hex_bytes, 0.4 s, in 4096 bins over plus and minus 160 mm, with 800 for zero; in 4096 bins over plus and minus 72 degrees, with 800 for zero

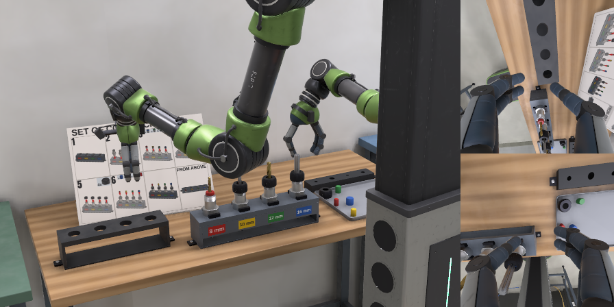R 200 686 1864, -1 100 0, 92 1 38, 53, tips 0 -35 145, 12 35 147, -12 35 147. L -277 633 1601, 1 100 0, -14 0 99, 41, tips 0 29 145, 12 -28 147, -12 -29 147. Base. Camera 1690, -1 35 94, 100 3 0

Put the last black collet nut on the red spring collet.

8E4B0FB508097F87599508008008008008008008008008007FC8027FE800800800AC7800800800800800800800800800800800800
